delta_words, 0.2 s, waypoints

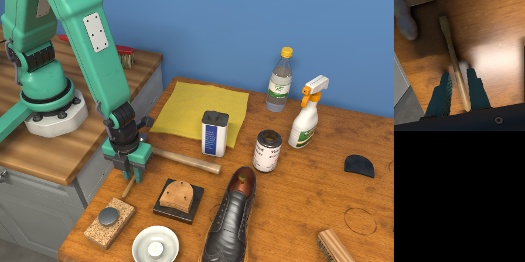R -167 681 520, 0 100 0, 95 0 -32, 22. Camera 1498, 0 70 71, 100 0 0

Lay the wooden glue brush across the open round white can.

R down 1 tipaway 0 close 6
